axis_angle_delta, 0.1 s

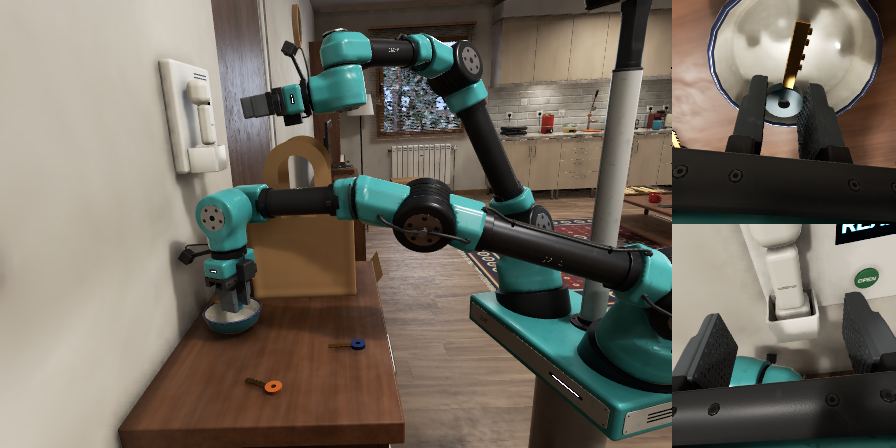R 712 -170 444, 96 -26 -13, -26 -97 0, 84. L 792 -81 63, -1 0 -100, -65 -76 1, 27. Camera 755 698 429, -22 -94 -27, -97 24 -5

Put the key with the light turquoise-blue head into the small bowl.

right position: 0.0 0.0 0.0
left position: 0.1 -0.4 -0.3; rotation: 0.29 -0.26 -0.92 1.0; gripper: 0.1
